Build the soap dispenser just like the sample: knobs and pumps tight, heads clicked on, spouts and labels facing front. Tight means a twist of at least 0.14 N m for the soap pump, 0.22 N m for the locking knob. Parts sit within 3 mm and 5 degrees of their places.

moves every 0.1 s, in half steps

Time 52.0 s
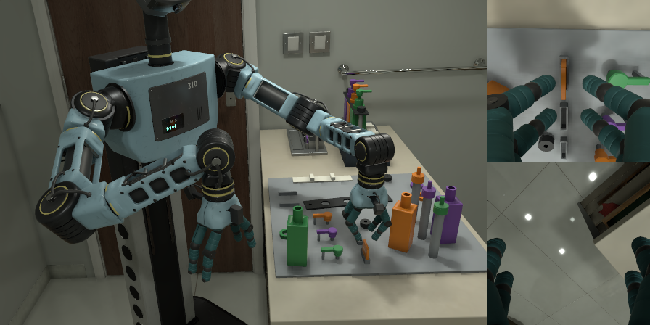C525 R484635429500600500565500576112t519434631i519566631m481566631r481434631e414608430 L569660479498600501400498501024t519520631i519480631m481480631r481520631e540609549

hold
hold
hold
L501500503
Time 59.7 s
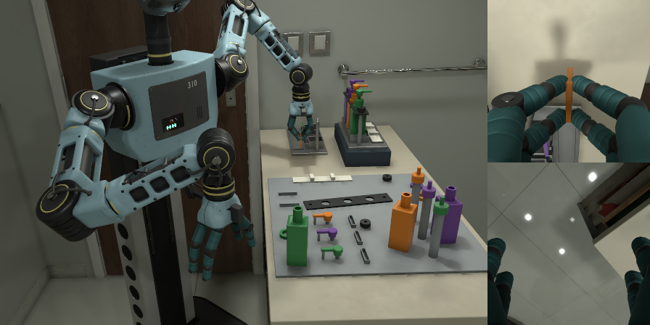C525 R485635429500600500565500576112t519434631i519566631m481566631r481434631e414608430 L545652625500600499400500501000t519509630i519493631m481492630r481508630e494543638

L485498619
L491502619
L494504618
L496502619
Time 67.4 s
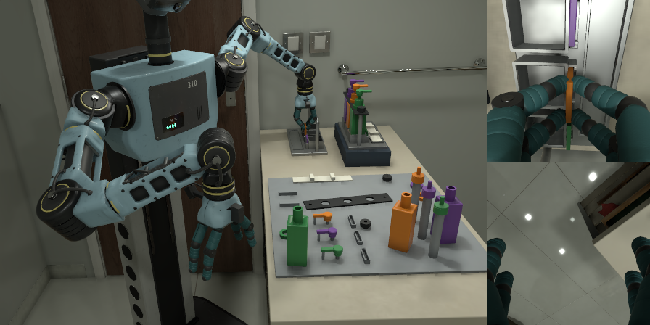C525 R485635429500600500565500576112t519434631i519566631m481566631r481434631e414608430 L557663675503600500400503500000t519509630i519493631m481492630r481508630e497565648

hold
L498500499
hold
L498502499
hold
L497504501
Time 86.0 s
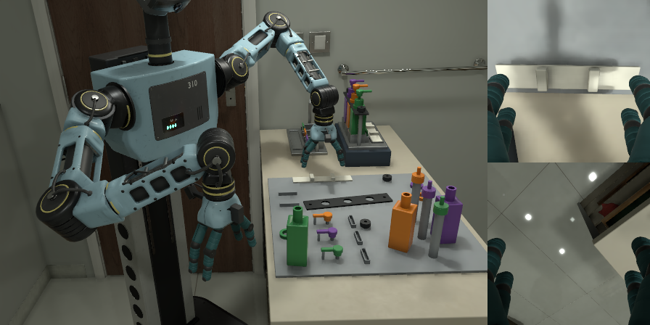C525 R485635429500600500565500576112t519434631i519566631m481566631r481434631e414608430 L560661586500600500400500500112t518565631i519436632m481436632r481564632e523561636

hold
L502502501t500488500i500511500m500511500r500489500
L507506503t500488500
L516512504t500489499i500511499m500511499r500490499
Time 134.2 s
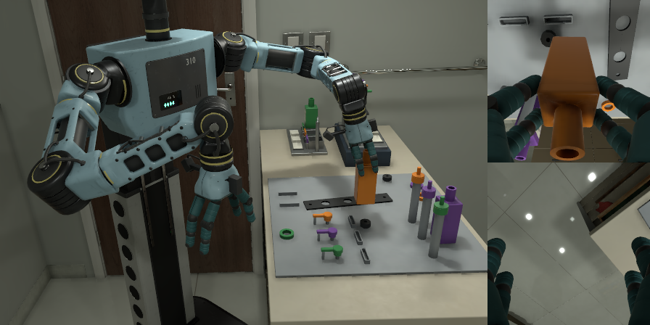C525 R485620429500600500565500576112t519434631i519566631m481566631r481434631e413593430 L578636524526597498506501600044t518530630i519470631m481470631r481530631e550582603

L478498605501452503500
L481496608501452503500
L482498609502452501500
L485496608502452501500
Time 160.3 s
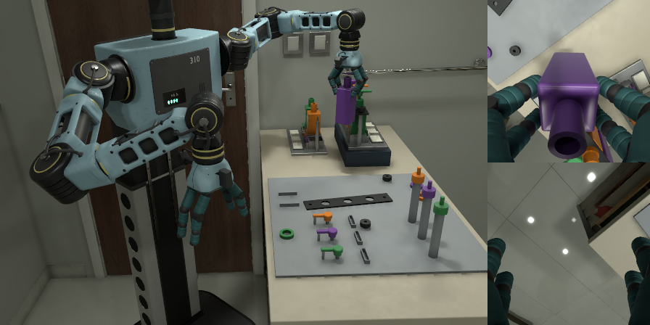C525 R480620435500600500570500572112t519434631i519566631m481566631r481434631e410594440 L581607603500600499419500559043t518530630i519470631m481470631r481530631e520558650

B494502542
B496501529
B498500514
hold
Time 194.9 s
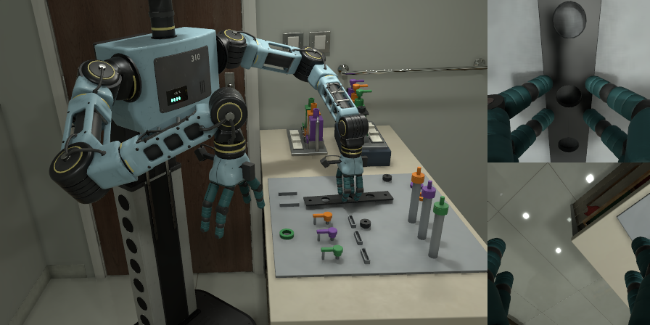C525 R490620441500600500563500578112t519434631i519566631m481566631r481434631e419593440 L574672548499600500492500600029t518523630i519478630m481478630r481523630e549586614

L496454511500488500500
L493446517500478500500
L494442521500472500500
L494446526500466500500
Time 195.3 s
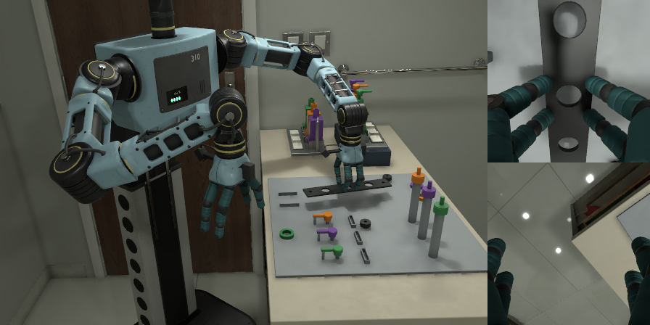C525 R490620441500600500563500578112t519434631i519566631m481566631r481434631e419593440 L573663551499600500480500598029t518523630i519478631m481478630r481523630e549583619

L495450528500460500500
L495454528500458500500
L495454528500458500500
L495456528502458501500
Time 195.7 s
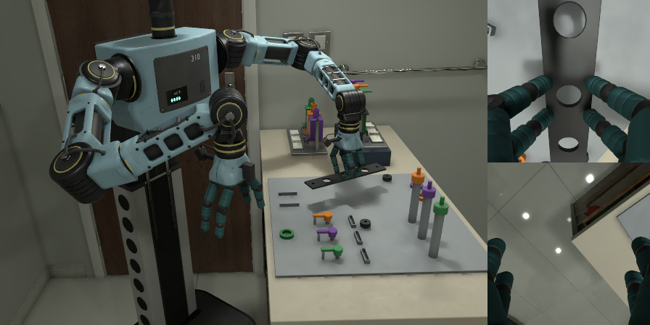C525 R490620441500600500563500578112t519434631i519566631m481566631r481434631e419593440 L573655556500600499457501590029t518523630i519478631m481478630r481523630e547580625

L494458530502456501500
L494460530500456500500
L494460532500456500500
L495462535500458500500
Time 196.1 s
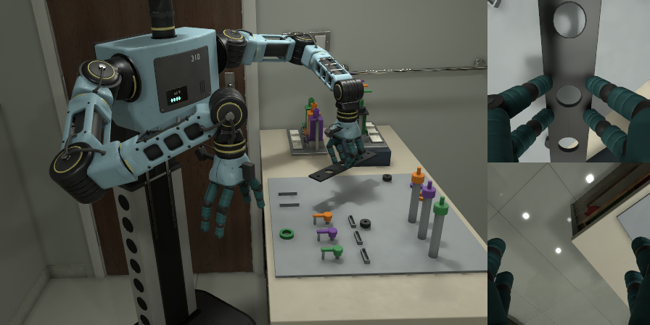C525 R490620441500600500563500578112t519434631i519566631m481566631r481434631e419593440 L572650560500600499438500578029t518523630i519478631m481478630r481523630e544577630

L495464535499458502500
L494466536499458502500
L493468540502456501500
L490468541502456501500
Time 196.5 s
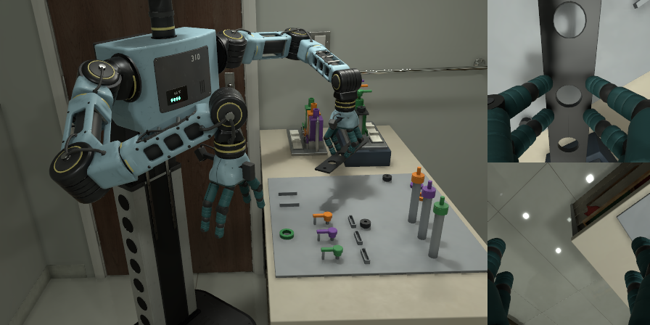C525 R490620441500600500563500578112t519434631i519566631m481566631r481434631e419593440 L572643567500600499418500557029t518523630i519478631m481478630r481523630e541574636

L490468546500458500500
L490468546500458500500
L492468546500458500500
L492470546500456500500
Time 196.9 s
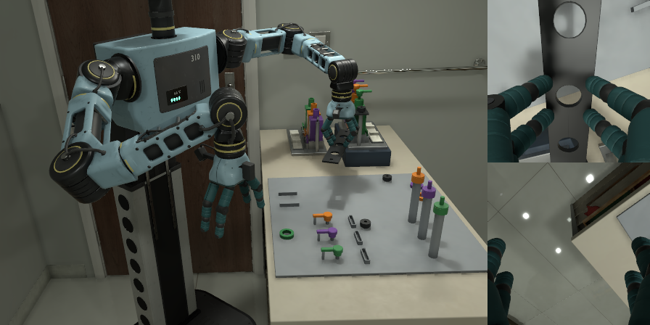C525 R490620441500600500563500578112t519434631i519566631m481566631r481434631e419593440 L571639574500600499408500538029t518523630i519478631m481478630r481523630e536570642

L493470551502456501500
L493470560502456501500
L493470571502458501500
L494472586500466500500e441480545
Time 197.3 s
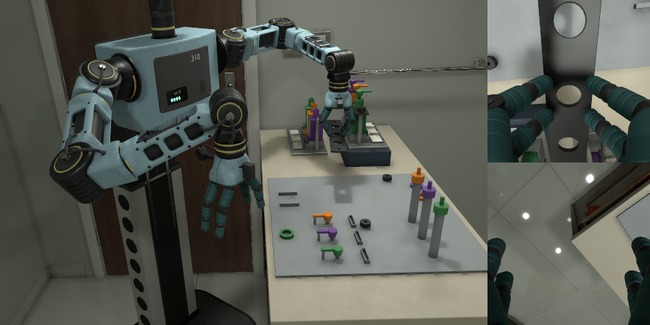C525 R490620441500600500563500578112t519434631i519566631m481566631r481434631e419593440 L570633585500600499401500510029t518523630i519478631m481478630r481523630e529567648

L493476598500476500500
L494482607500486500500
L495490610
L496496608
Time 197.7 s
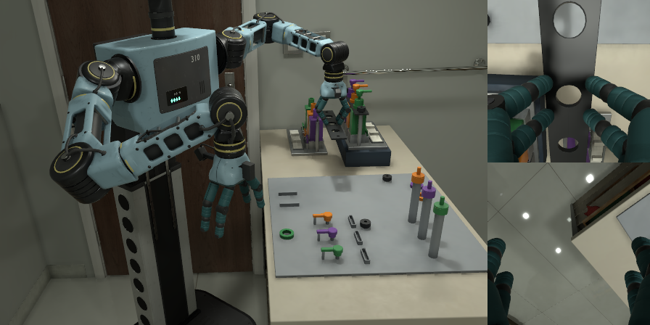C525 R490620441500600500563500578112t519434631i519566631m481566631r481434631e419594440 L569631603500600499400500502029t518523630i519478631m481478630r481523630e517562656

L494498607
L494496607e437488522
L491494608
L493494609
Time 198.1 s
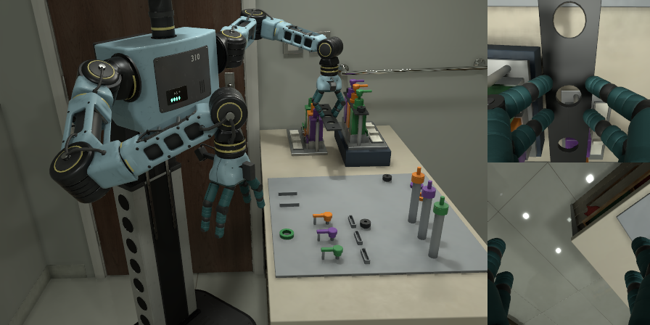C525 R490620441500600500563500578112t519434631i519566631m481566631r481434631e419593440 L569630621500600499400500502029t518523630i519478631m481478630r481523630e505560661

L496496608
L496496608
L493500609
L489502610
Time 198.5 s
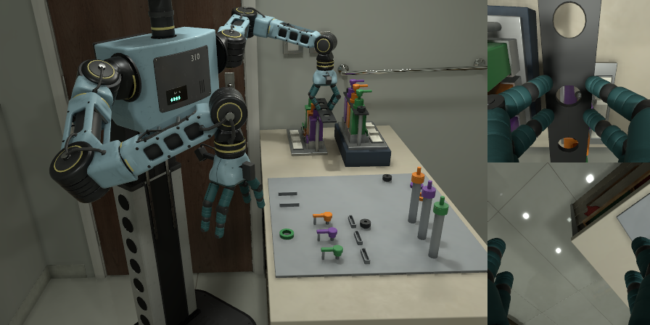C525 R490620441500600500563500578112t519434631i519566631m481566631r481434631e419593440 L568630640500600499400500502029t518523630i519478631m481478630r481523630e497558662

L486502611e466502504
L485502608
L486502606
L486504600
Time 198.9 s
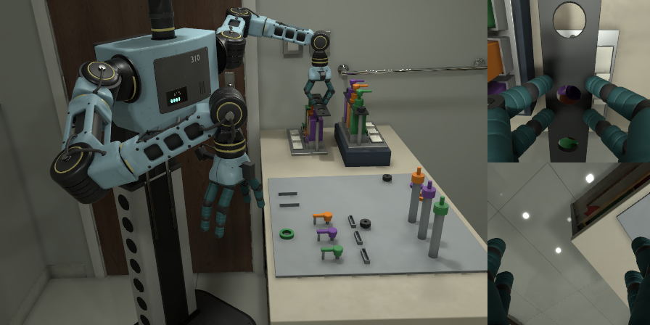C525 R490620441500600500563500578112t519434631i519566631m481566631r481434631e420594440 L566631658500600499400500502029t518523630i519478631m481478630r481522630e492558663

L486506594
L488504579
L489502565
L492502548
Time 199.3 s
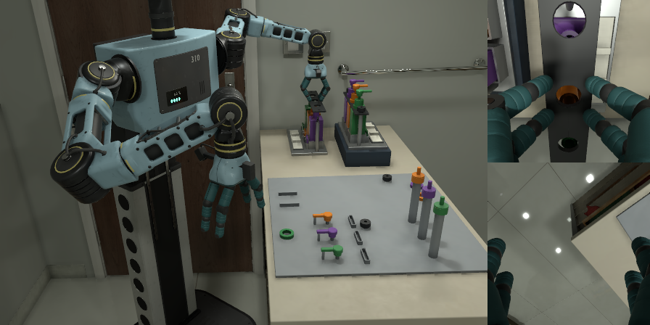C525 R490620441500600500563500578112t519434631i519566631m481566631r481434631e420594440 L565632672500600499400500502029t518523630i519478631m481478630r481522630e491559663

L492502536
L494500521
hold
L497498503
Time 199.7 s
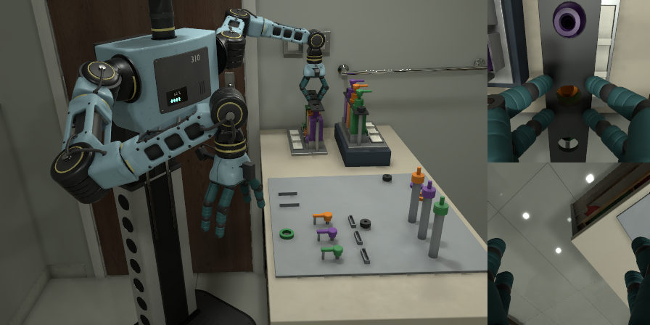C525 R490620441500600500563500578112t519434631i519566631m481566631r481434631e420594440 L565633675500600499400500502029t518523630i519478631m481478630r481522630e491559663

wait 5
L496498499
hold
hold
L496502499
L498506499
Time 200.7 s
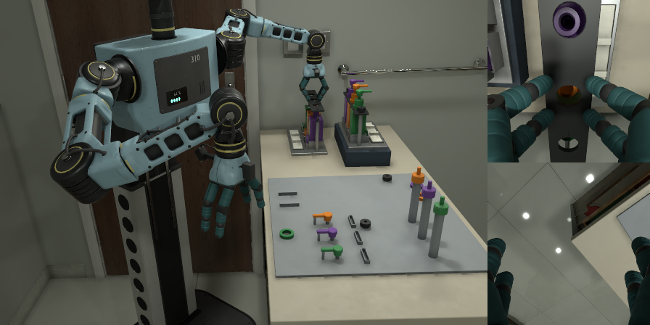C525 R490620441500600500563500578112t519434631i519566631m481566631r481434631e420594440 L564633675500600499400500502029t518523630i519478631m481478630r481522630e491559663

L498508499500498500500
L501508498
hold
hold
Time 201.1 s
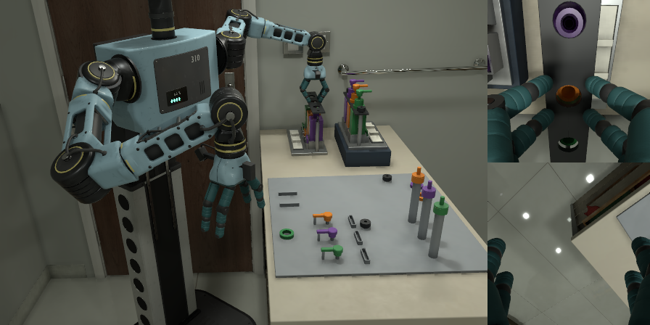C525 R490620441500600500563500578112t519434631i519566631m481566631r481434631e420594440 L565635675500600499400500501029t518522630i519478631m481478630r481522630e492560663

hold
L496498500
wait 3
L497500501
L499502504
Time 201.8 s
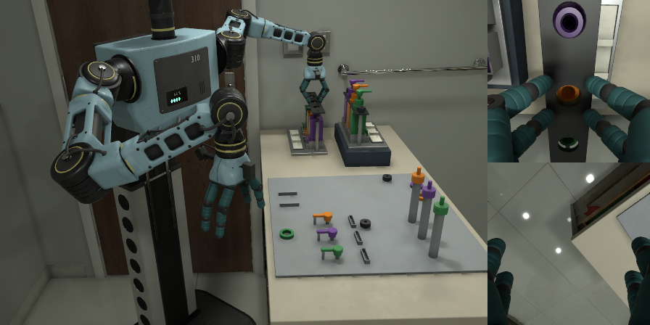C525 R490620441500600500563500578112t519434631i519566631m481566631r481434631e420594440 L565635675500600499400500501029t518522630i519478631m481478630r481522630e492560663

L499504504
hold
L497502501
hold
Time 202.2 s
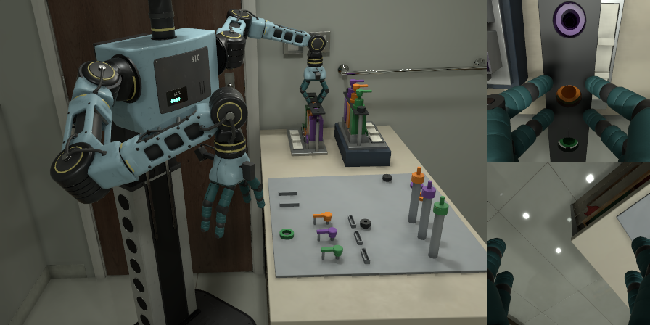C525 R490620441500600500563500578112t519434631i519566631m481566631r481434631e420594440 L565636676500600499400500501029t518522630i519478631m481478630r481522630e492560663

hold
L496498499
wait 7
L498500499
hold
L498502499
L498498499
hold
hold
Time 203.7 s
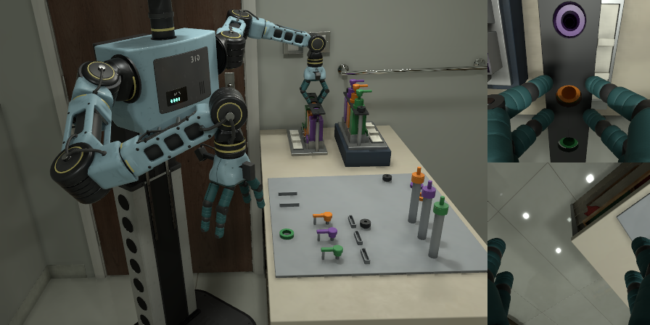C525 R490620441500600500563500578112t519434631i519566631m481566631r481434631e420594440 L565636676500600499400500501029t518523630i519478631m481478630r481522630e492560663

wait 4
L496498500
hold
hold
hold
L496498499
hold
hold
L497500501
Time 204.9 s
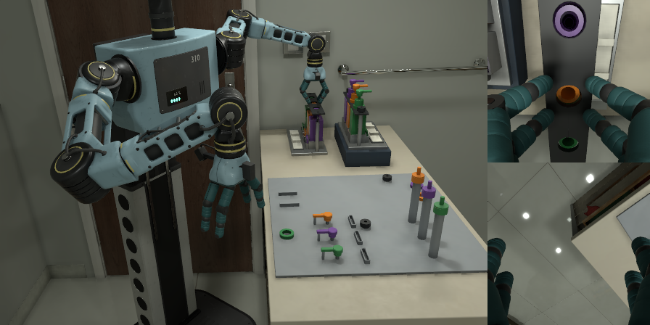C525 R490620441500600500563500578112t519434631i519566631m481566631r481434631e420594440 L565636675500600499400500501029t518523630i519478631m481478630r481522630e492560663

hold
L496502500
L496502499
L496502499
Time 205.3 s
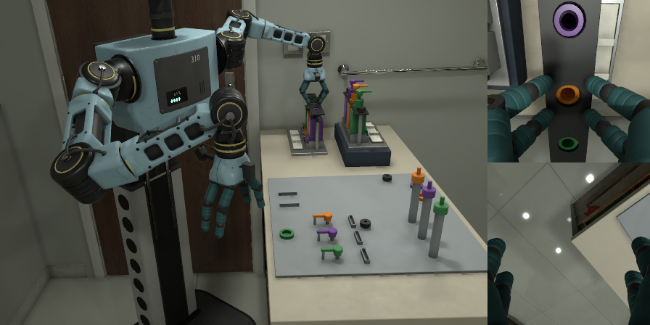C525 R490620441500600500563500578112t519434631i519566631m481566631r481434631e420594440 L565636676500600499400500501029t518523630i519478631m481478630r481522630e492560663

L498502499
L498504499
L498504499
L498506499
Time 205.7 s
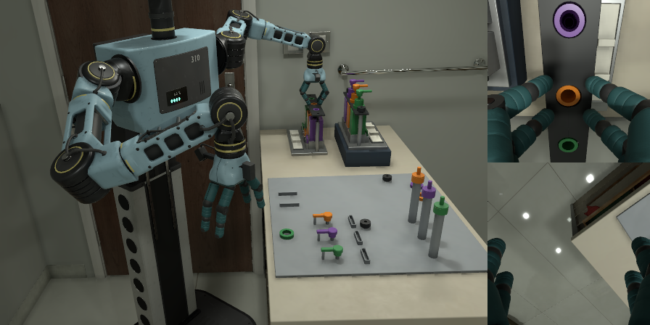C525 R490620441500600500563500578112t519434631i519566631m481566631r481434631e420594440 L565637676500600499400500501029t518523630i519478631m481478630r481522630e492560663

L498506499
hold
hold
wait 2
L496500500
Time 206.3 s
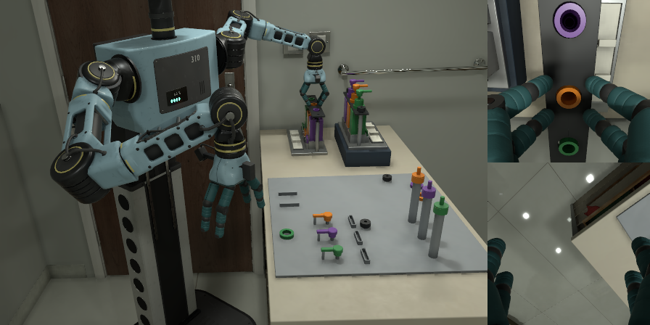C525 R490620441500600500563500578112t519434631i519566631m481566631r481434631e420594440 L565638675500600499400500501029t518523630i519478631m481478630r481522630e493561663

L496502500500502500500
L496504500
L496504499
L496504499
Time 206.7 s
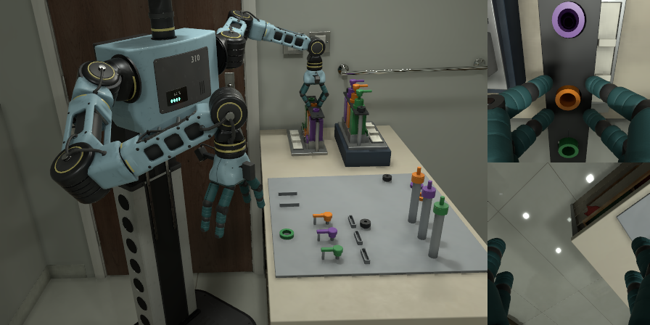C525 R490620441500600500563500578112t519434631i519566631m481566631r481434631e420594440 L565639676500600499400500502029t518523630i519478631m481478630r481522630e493561663

hold
L498502499
hold
L498502499
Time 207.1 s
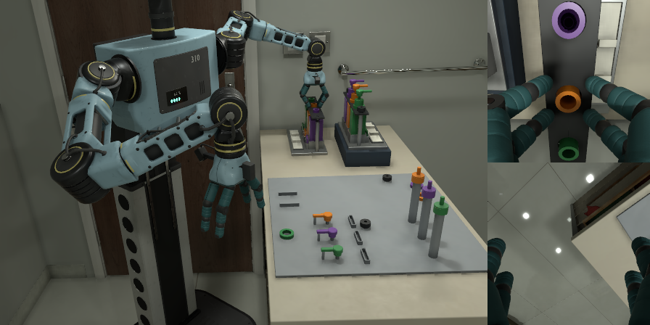C525 R490620441500600500563500578112t519434631i519566631m481566631r481434631e420594440 L565640675500600499400500502029t518523630i519478631m481478630r481522630e493561663

L496502499
L496504499
L498506499
L498508499
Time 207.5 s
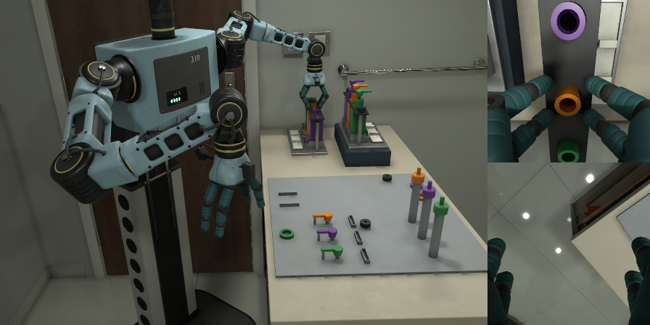C525 R490620441500600500563500578112t519434631i519566631m481566631r481434631e420594440 L565641675500600499400500502029t518523630i519478631m481478630r481522630e493561663

L497508501
L497508501
L496508500
L496508500
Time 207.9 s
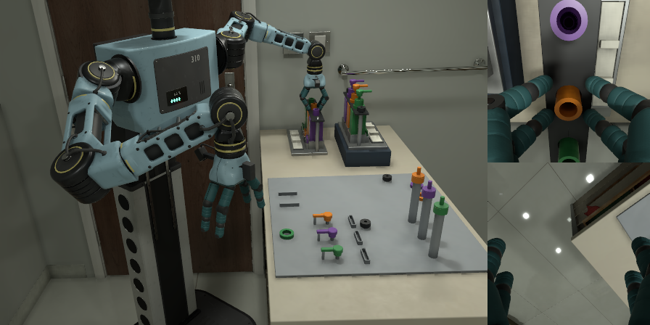C525 R490620441500600500563500578112t519434631i519566631m481566631r481434631e420594440 L565643675500600499400500502029t518523630i519478631m481478630r481522630e494562663

L496506500
L497506501
L498504499
hold
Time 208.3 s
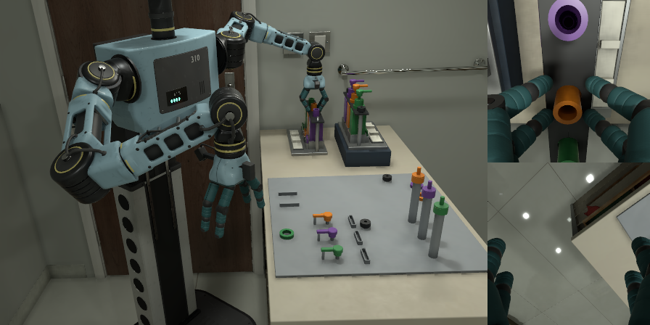C525 R490620441500600500563500578112t519434631i519566631m481566631r481434631e420594440 L565644676500600499400500502029t518523630i519478631m481478630r481522630e494562663

L498498499
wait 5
Lt500492498i500513496m500512496
Lt500496499i500507498m500507498r500493498
Lt500503501i500498500m500498500r500502500
Lt500506501i500493500m500494501r500506501
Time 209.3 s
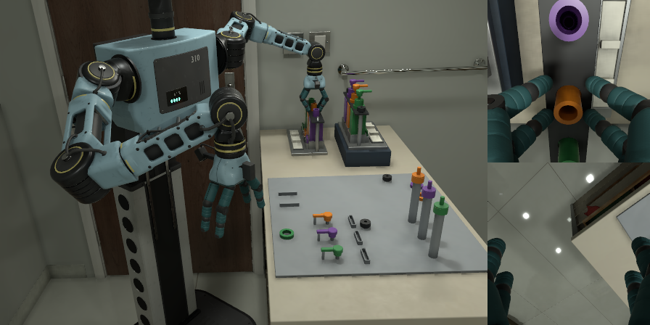C525 R490620441500600500563500578112t519434631i519566631m481566631r481434631e420594440 L565644675500600499400500502029t518523630i519478631m481478630r481523630e494562663

Lt500507501i500492501m500492501r500507501
Lm500494501
Lt500502500i500497500r500503500
hold
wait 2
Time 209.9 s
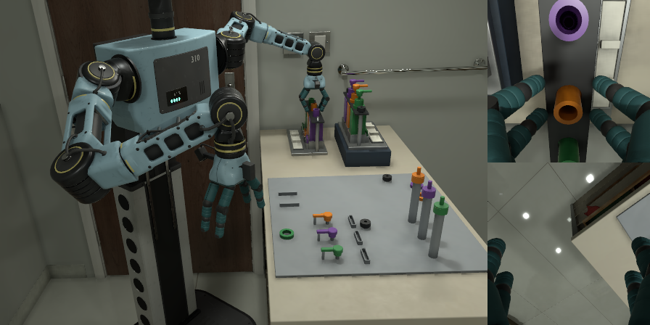C525 R490620441500600500563500578112t519434631i519566631m481566631r481434631e420594440 L565644676500600499400500502042t518529631i519471631m481471631r481529631e494562663

L497484497
L496470494
L498454482500496500500
L501446466500492500500
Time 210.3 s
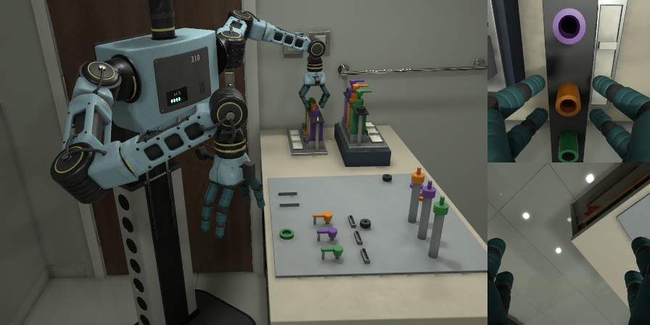C525 R490620441500600500563500578112t519434631i519566631m481566631r481434631e420594440 L565640674500600499400500501042t518529631i519471631m481471631r481529631e493561663

L506446436500484500500
L508454410500476500500
L509464392498470499500
L508474383498468499500
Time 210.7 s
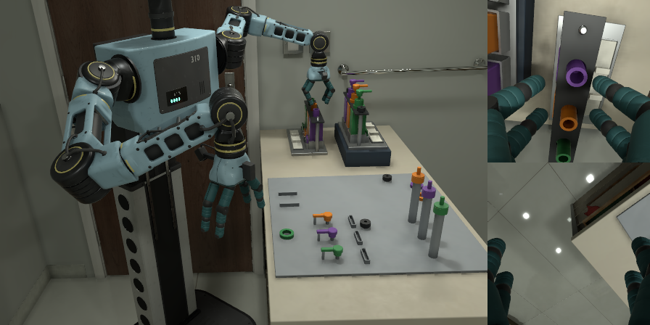C525 R490620441500600500563500578112t519434631i519566631m481566631r481434631e420594440 L567632659500600500401500487042t518529631i519471631m481471631r481529631e492557663

L509482381498468499500
L508488383497468501500
L509492381497468501500e538506496
L511496382497468501500e545512494
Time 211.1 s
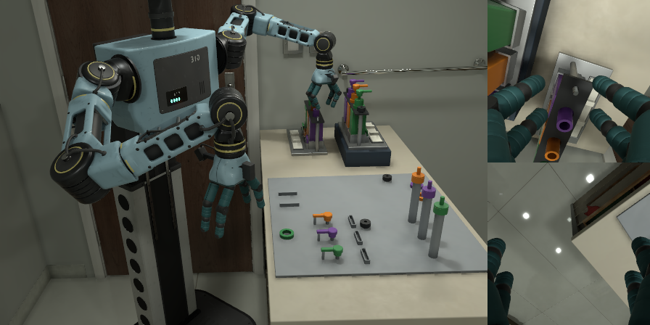C525 R490620441500600500563500578112t519434631i519566631m481566631r481434631e420594440 L569630639500600500405500468042t518529631i519471631m481471631r481529631e497556662

L511502382498470499500
L508508383500470500500
L509510381500470500500
L509510381498470499500
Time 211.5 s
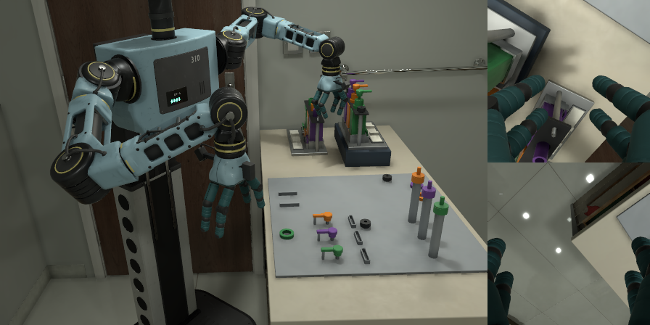C525 R490620441500600500563500578112t519434631i519566631m481566631r481434631e420594440 L571631619500600500412500452042t518529631i519471631m481471631r481529631e506558660

L512510382498470499500
L517514386498472499500
L535522396498472499500
L551534409498474499500
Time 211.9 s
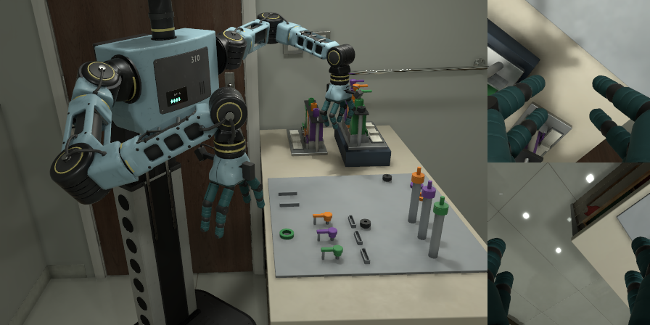C525 R490620441500600500563500578112t519434631i519566631m481566631r481434631e420594440 L575634600500600500422500438042t518529631i519471631m481471631r481529631e520563654

L568544422499476497500
L576552433499480497500
L584556441501482498500
L586556446501482498500
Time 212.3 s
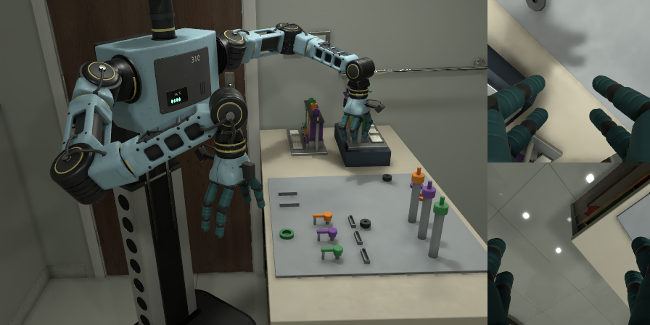C525 R490620441500600500563500578112t519434631i519566631m481566631r481434631e420594440 L587642590499600500429499430042t518529631i519471631m481471631r481529631e534570644

L586558450501484498500
L586560457499486497500e557542415
L588566468
L587568481500496496500
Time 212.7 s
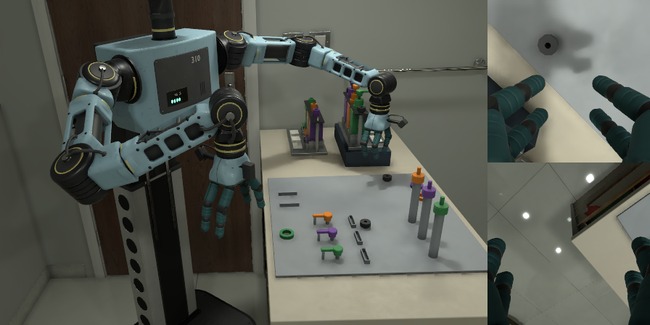C525 R490620441500600500563500578112t519434631i519566631m481566631r481434631e419594440 L603654581498600499435498424042t518529631i519471631m481471631r481529631e545578629

L575570491
L557568497
L533560503
L516548504
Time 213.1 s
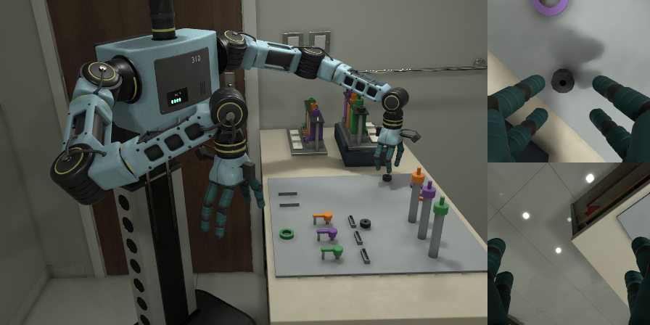C525 R490620441500600500563500578112t519434631i519566631m481566631r481434631e419594440 L613665580499600499436499423042t518529631i519471631m481471631r481529631e549585616

L504528506
hold
hold
hold
hold
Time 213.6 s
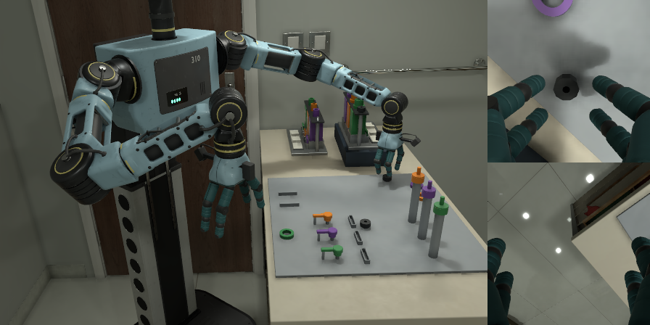C525 R490620441500600500563500578112t519434631i519566631m481566631r481434631e419594440 L613668581500600499435500424042t518529631i519471631m481471631r481529631e549587615

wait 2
L497504501t500495500i500504500m500505500r500495500
L497510501
L499522504500498500500t500495500i500505500m500505500
L500530504t500496500i500504500m500505500r500495500
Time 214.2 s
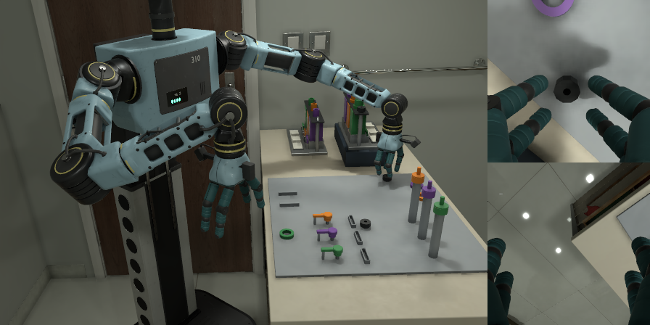C525 R490620441500600500563500578112t519434631i519566631m481566631r481434631e419594440 L613669581500600499436500424036t518525631i519473631m481475631r481526631e549588614

L500530506i500504500
L499524504t500497499i500505499m500505499r500495499
L499514502t500499500i500502500m500501500r500499500
Lt500496499i500505499m500506498r500495499
